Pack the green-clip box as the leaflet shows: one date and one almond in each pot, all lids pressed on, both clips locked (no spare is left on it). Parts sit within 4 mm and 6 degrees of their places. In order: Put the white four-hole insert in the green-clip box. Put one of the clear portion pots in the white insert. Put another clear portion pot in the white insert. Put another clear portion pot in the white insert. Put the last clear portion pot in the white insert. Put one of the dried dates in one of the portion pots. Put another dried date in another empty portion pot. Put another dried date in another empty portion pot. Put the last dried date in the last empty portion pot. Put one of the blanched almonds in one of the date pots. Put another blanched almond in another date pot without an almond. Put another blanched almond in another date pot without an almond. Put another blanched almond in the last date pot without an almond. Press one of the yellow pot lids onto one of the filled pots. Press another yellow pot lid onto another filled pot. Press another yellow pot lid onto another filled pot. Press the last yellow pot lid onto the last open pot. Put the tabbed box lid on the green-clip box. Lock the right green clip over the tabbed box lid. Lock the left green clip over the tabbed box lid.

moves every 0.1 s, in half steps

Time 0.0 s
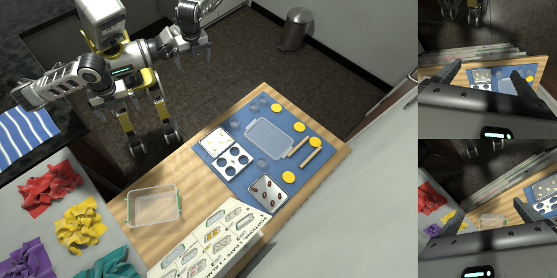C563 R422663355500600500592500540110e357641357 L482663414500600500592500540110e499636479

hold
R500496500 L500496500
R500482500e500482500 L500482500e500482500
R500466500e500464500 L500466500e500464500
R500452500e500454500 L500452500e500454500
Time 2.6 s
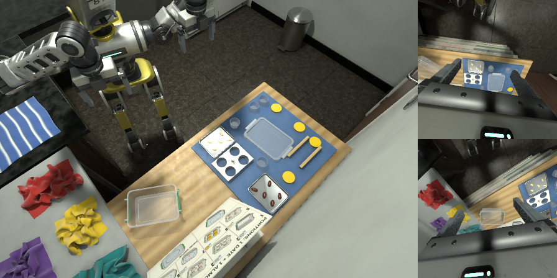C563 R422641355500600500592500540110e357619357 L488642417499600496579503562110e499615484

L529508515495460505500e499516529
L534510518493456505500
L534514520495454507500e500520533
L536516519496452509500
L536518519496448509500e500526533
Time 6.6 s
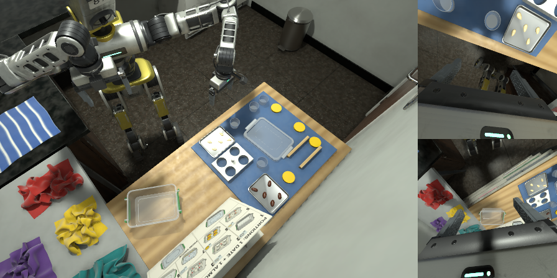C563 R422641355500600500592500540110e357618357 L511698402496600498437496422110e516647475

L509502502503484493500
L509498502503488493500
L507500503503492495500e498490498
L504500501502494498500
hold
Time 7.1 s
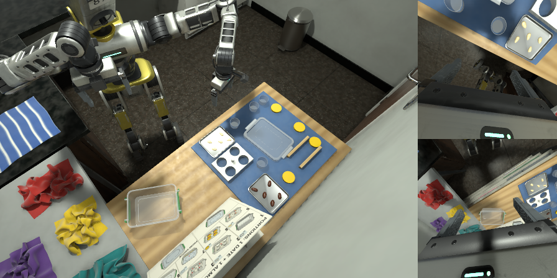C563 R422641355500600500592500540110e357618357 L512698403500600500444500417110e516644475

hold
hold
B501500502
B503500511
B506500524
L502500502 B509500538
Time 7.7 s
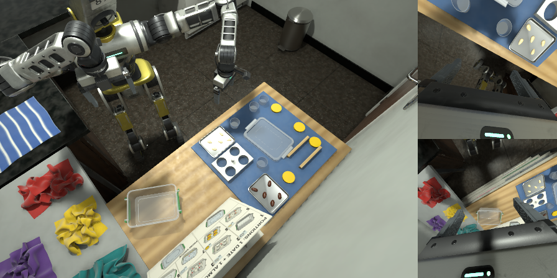C563 R427641355500600500590500544110e361618355 L515698407500600500448500414110e515644478

R502500502 B512501550
R502500502 L502500502 B515501560
L502500502500498500500 B517501568
R502500500 B518501573
B519501576
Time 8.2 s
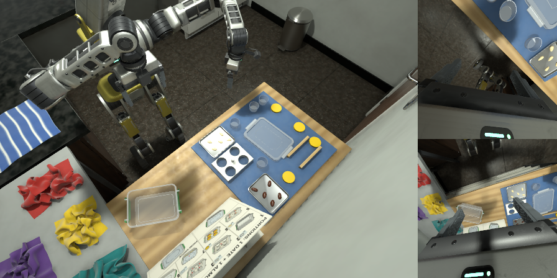C563 R453641360500600500576500564110e387618344 L526698432500600500471500404110e510644499

B519501577
B518501575
B517502570
B516501562
B513501553
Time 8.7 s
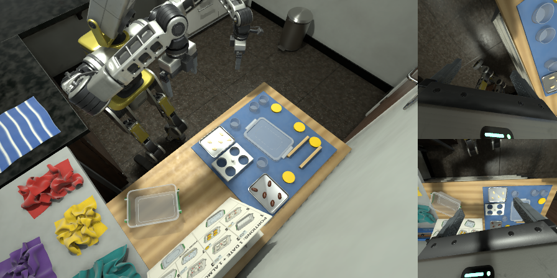C563 R479641372500600500557500582110e420618340 L532698460500600500496500400110e498644521

B510500542
B507500530
R498500498 L500500498 B504500516
L499500496500502500500 B502500502
B502500490
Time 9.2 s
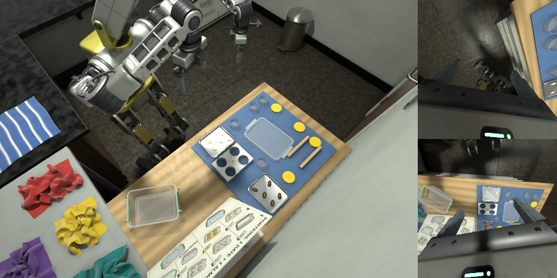C563 R485641376500600500552500586110e432618340 L532698467500600500503500400110e492644528

B503500479
B505500468
R500500498 L502500498 B508500458
B510500449
B511499441
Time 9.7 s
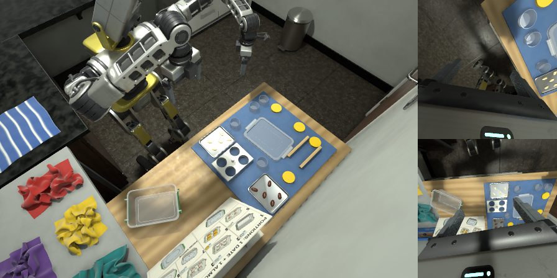C563 R479641362500600500564500577110e422618335 L538698445500600500488500401110e506644514

R500500498 L500500498 B512499434
B513499428
B514499423
B514499420
B514499419
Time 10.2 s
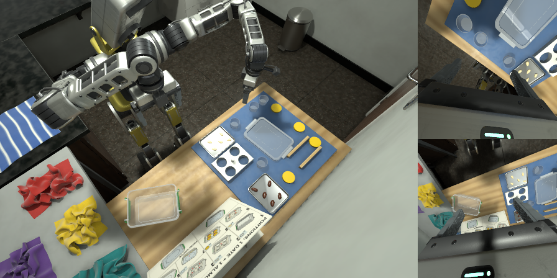C563 R461641339500600500582500557110e400618329 L542698403500600500461500408110e529644478

R498500500 B514499420
L500500500 B514499422
B514499424
B513499429
B511499435
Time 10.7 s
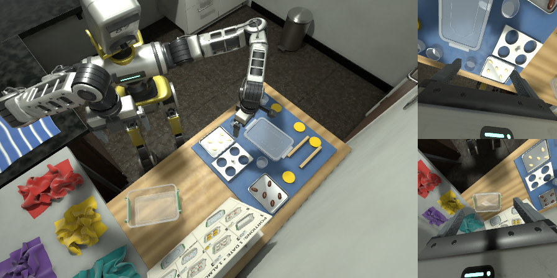C563 R438641322500600500595500532110e376618329 L533698361500600500437500422110e542644436

B510499443
L500500502 B509500451
R502500500 B507500461
B505500471
R502500502 B503500482
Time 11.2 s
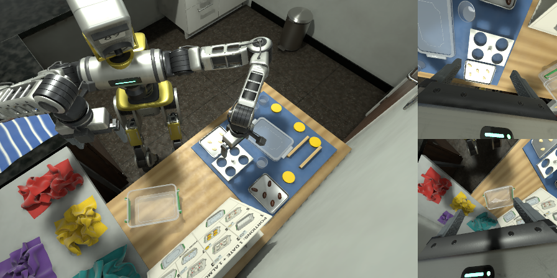C563 R424641316500600500599500517110e362618333 L524698340500600500426500433110e544644410

L500500502
R502500502 L503500504
hold
hold
hold
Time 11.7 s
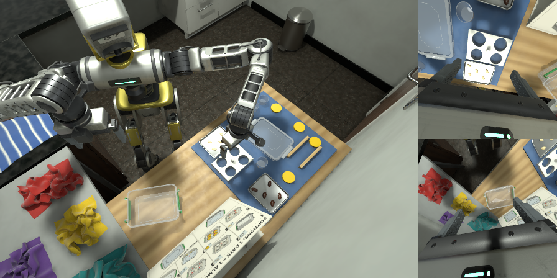C563 R424641316500600500599500517110e362618333 L524698340500600500426500433110e544644409

R493508495504506497500 L500506500500500500494
R488514492506512497500e479502498 L502514500500500500483
R481522485509518494500e468500502 L502522498e504514497
R476528482511524492500e460502504 L500526498500500500486
R472534481513528491500e453508501 L500530498
